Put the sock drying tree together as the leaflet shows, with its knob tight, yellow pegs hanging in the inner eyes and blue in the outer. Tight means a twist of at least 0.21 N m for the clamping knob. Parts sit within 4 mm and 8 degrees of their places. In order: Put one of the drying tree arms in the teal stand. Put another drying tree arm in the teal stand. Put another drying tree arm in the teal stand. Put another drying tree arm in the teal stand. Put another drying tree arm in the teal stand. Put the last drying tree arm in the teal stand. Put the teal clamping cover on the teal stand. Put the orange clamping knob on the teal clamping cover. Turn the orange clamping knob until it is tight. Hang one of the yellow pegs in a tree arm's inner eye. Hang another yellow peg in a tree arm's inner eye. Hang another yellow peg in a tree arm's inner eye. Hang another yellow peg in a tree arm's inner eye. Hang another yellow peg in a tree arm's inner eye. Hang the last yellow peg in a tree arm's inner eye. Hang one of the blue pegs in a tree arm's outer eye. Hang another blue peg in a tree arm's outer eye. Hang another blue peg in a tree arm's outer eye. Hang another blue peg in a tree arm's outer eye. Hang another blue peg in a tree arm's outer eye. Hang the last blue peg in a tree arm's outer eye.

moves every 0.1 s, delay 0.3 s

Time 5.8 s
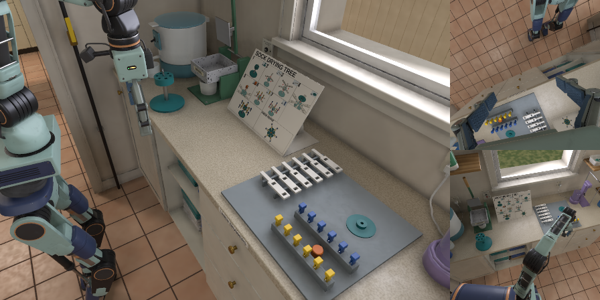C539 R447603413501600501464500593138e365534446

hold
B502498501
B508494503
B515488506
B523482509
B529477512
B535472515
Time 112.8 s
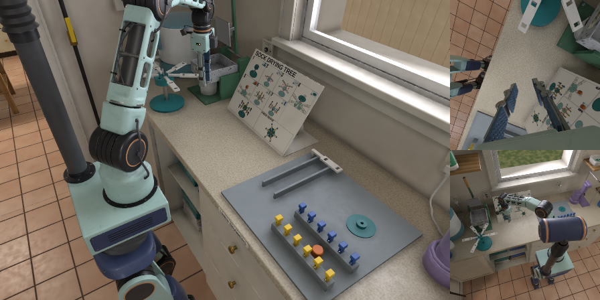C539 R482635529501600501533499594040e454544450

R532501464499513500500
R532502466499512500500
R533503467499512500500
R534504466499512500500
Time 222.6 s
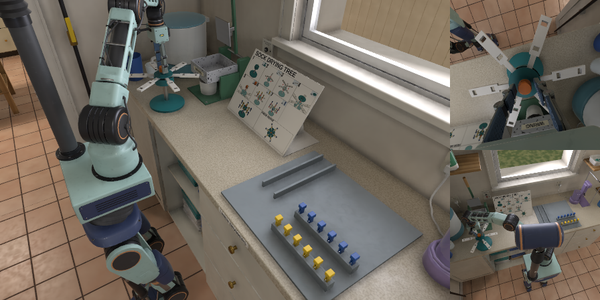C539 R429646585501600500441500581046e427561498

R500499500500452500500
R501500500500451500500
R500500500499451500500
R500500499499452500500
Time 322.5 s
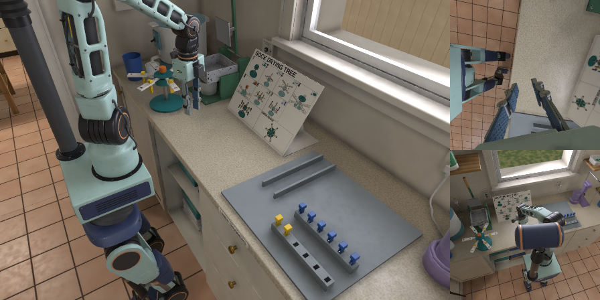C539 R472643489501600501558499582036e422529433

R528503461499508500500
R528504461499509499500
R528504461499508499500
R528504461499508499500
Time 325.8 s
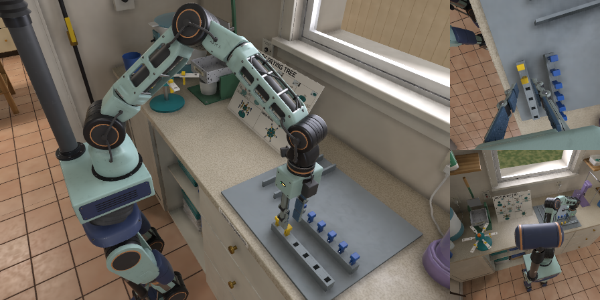C539 R543667386501600499587500550036e483558438

R500510501
R500510501
R499511501
R499510500
R500507500
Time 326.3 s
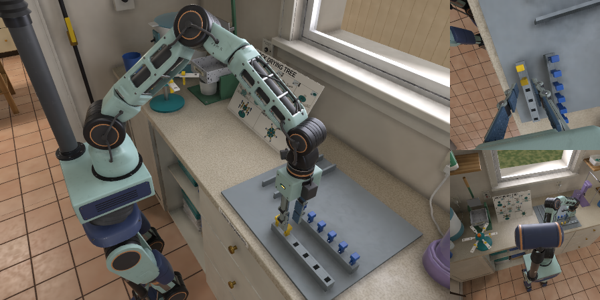C539 R543669386501600499587500550036e483559437

R500505500
R500503500
R500502500
hold
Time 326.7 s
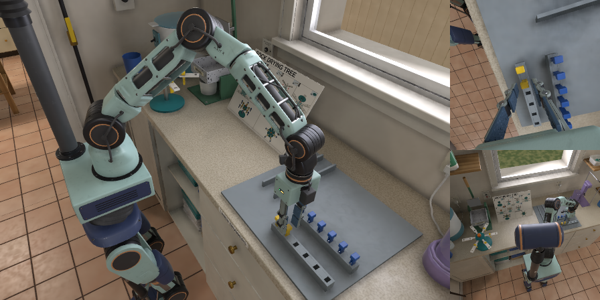C539 R543674386501600499587500550036e485560437

hold
hold
R500500500500500500464
hold
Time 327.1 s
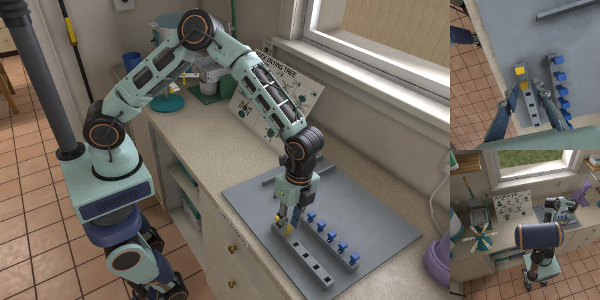C539 R543675386501600499587500550036e485561437

hold
hold
R499500499
hold
R500500500
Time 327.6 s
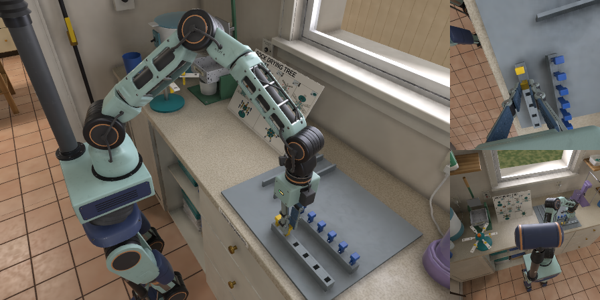C539 R543675386501600499587500550019e485561437

hold
hold
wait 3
R500496500
R500491500
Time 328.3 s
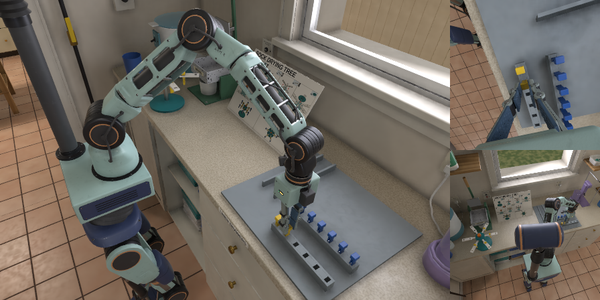C539 R542675386501600499587500550019e485561437

R500486500
R500482500
R500478500
R500475500
R500471501
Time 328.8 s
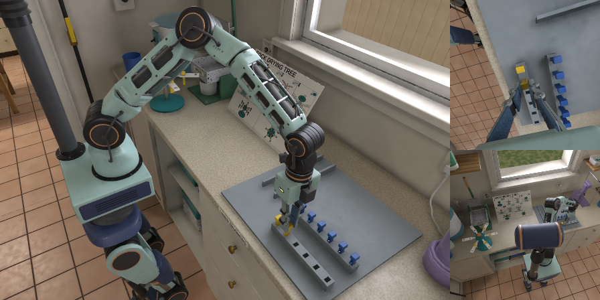C539 R542671386501600499587500550019e484559437

R500467501
R499463502501499500500
R496462505501497501500
R492462513500494501500
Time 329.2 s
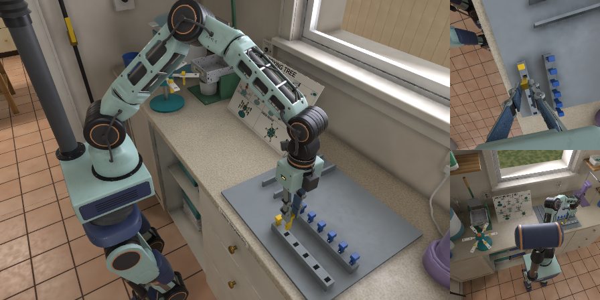C539 R542660386501600499587500550019e479555438

R487466522500491500500e474482511
R482476529500488500500e470481512
R480487532500488501500
R482494530500490501500
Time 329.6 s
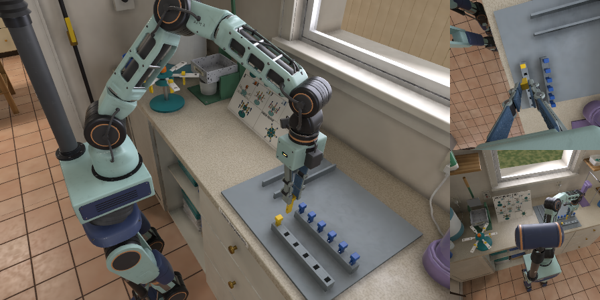C539 R541643389501600499584499554019e472548438

R484497528500491501500
R485499525501492501500
R487499522501494501500
R489499518500495501500
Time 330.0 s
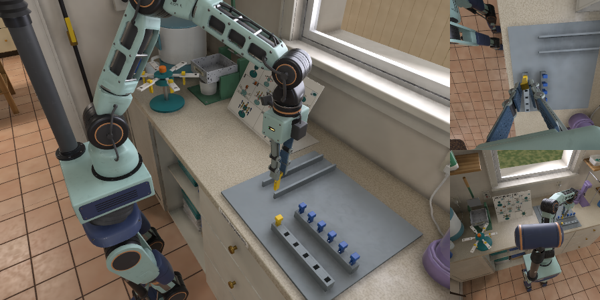C539 R533636402502600499574499567019e458540443

R491498515500496500500
R495499508
R498500502
hold
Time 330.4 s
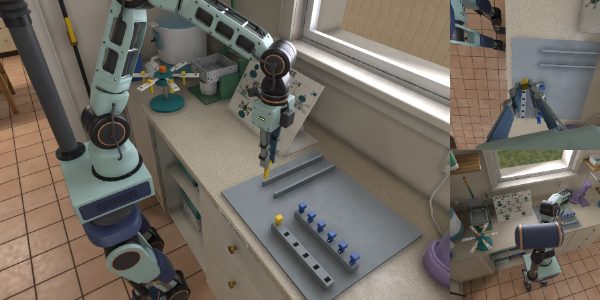C539 R527635412501600499567500575019e450536443

R500500500
hold
B500503500
B500510500
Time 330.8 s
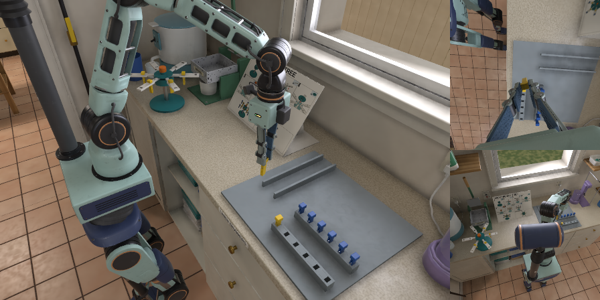C539 R526635414501600500565500576019e448535443

B500517499
B500523499
B500527499
B501531499
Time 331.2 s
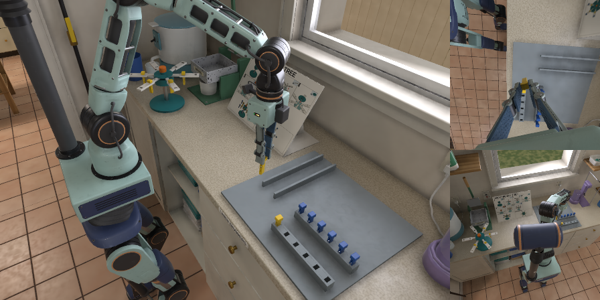C539 R525635416501600500565499576019e447535444

B501533499
B500533499
B500532499
B500528499
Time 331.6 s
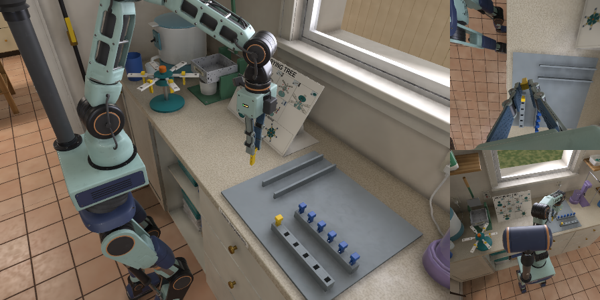C539 R518635427501600500566499575019e441535454

B500524500
B500518500
B501512499
B500506499
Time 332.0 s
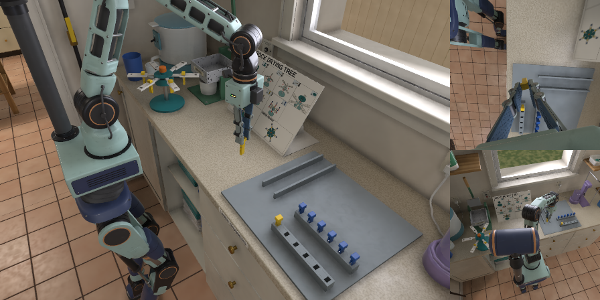C539 R511635439501600499566500575019e434535466

hold
hold
hold
hold
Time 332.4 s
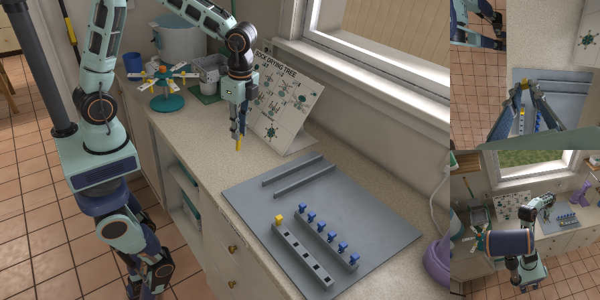C539 R509635443501600499566500575019e431535472

hold
hold
R496499507500497500500
R491499515500495500500
R488498522500493500500
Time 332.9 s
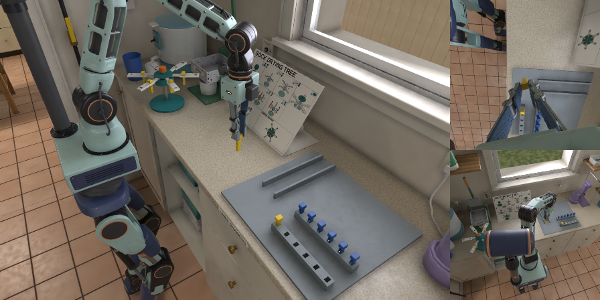C539 R509635442501600500566500575019e431535471

R486498525500491500500
R484497528500488501500
R482497530500487501500
R480496533500486501500
